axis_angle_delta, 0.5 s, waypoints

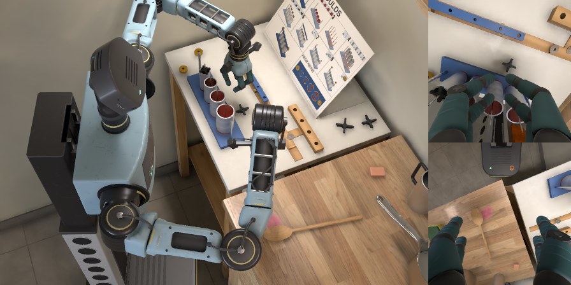R 411 -18 252, 0 0 -100, 0 100 0, 112, tips 19 -66 131, 19 66 131, -19 66 131, -19 -66 131. L 364 353 134, -1 0 -100, 65 -76 0, 16, tips 19 16 131, 19 -16 131, -19 -16 131, -19 16 131. Base. Camera 271 -752 1550, 1 53 -85, 100 -1 0

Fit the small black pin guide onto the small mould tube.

right position: 0.0 0.0 0.0; rotation: 0.94 0.30 -0.17 0.1
left position: 2.3 -1.9 -8.6; rotation: 0.00 -0.04 -1.00 19.3; gripper: 1.5; thumb: 0.0 0.0 0.0; index: 0.0 0.0 0.0; middle: 0.0 0.0 -0.1; ring: 0.0 0.0 0.0
base: 0.0 0.0 0.0
